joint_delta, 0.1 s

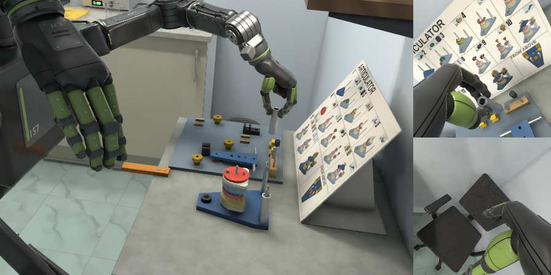R joints 149 61 -96 113 -84 114 -105, 357 -308 379, 0 0 -100, 86 -51 0, 96, tips 15 -12 123, 21 106 124, 4 106 125, -13 107 122, -28 104 102. L joints 110 54 -101 98 73 -70 53, 566 276 175, 1 -1 -100, -99 -11 -1, 12, tips 15 -32 124, 24 -60 126, 6 -59 125, -10 -43 56, -22 -42 51. Torso joints 381. Base. Camera 583 -726 645, -16 85 -49, 97 22 7

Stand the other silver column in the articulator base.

L514435514499509465557488t501489497i499506498m500506498r500500500l501500500 B500500500
